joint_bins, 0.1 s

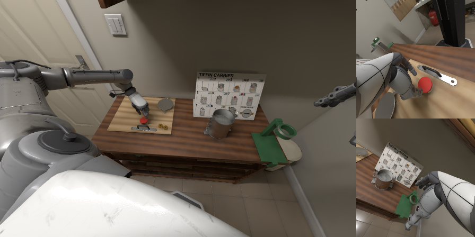R joints 58 82 -20 126 -92 89 -137, 463 -250 423, 0 0 -100, 97 25 0, 104, tips 9 -10 133, 25 112 135, 7 113 135, -11 113 131. L joints 38 86 -57 102 126 -64 -90, 469 444 87, 0 0 -100, 17 99 0, 26, tips 14 -22 134, 16 -80 135, 7 -47 80, -11 -43 71. Torso joints 725. Base. Head 25 51. Camera 123 33 658, 57 27 -78, 43 -90 0

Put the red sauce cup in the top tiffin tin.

128 128 128 128 128 128 128 255 128 128 128 128 128 128 128 128 128 128 128 128 126 125 127 126 126 130 126 99 128 130 128 128 126 128 128 128 128 128 128 128 128 128 128 128 128 128
